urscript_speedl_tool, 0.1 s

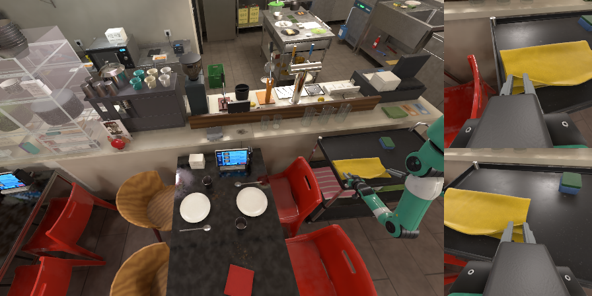R 1035 1130 644, -25 56 79, 97 11 22, 20. L 757 1132 632, 16 57 81, 99 -10 -12, 20. Base. Camera 2026, -6 78 62, 100 7 0

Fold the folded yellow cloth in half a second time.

speedl(in_tool([0.096, -0.019, -0.075, 0.00, 0.00, 0.00]), a=5) # right
rq_move(191) # right
speedl(in_tool([0.098, 0.012, -0.078, 0.00, 0.00, 0.00]), a=5) # left
rq_move(190) # left
set_base([0.000, 0.000, 0.00])
